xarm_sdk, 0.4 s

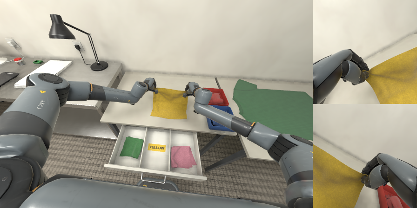R 710 -156 951, 38 15 -91, 92 -4 38, 0, tips 16 43 122, 24 55 124, 6 53 123, -14 43 56. L 713 87 961, 37 -21 -91, -93 1 -38, 0, tips 18 -44 121, 24 -57 124, 6 -52 123, -14 -43 56. Base. Head 6 50. Camera 127 8 1485, 64 7 -77, 10 -99 0
right.set_servo_cartesian([710.0, -156.3, 951.2, 157.2, -8.9, 91.3])
right.set_gripper_position(0)
right.move_thumb(16.2, 42.9, 121.5)
right.move_index(24.2, 54.9, 123.6)
right.move_middle(5.6, 53.2, 122.6)
right.move_ring(-13.5, 42.6, 56.3)
left.set_servo_cartesian([712.8, 86.7, 961.5, -157.4, -11.2, -95.2])
left.set_gripper_position(0)
left.move_thumb(17.8, -44.5, 121.2)
left.move_index(24.4, -57.1, 124.4)
left.move_middle(5.6, -51.6, 122.9)
left.move_ring(-13.5, -42.6, 56.0)
base.move(0.0, 0.0, 0.0)
head.move(6.0, 50.1)

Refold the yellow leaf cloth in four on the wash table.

right.set_servo_cartesian([718.7, -157.3, 919.9, 154.0, -8.7, 91.8])
right.move_thumb(18.2, 54.6, 116.7)
right.move_index(23.2, 48.1, 120.8)
right.move_middle(5.6, 48.5, 120.4)
right.move_ring(-13.4, 42.6, 56.2)
left.set_servo_cartesian([722.0, 86.7, 928.6, -154.2, -11.1, -95.9])
left.move_thumb(18.9, -54.8, 116.5)
left.move_index(23.4, -49.4, 121.2)
left.move_middle(5.6, -47.5, 120.3)
left.move_ring(-13.4, -42.6, 56.0)
base.move(-0.1, 0.0, 0.0)
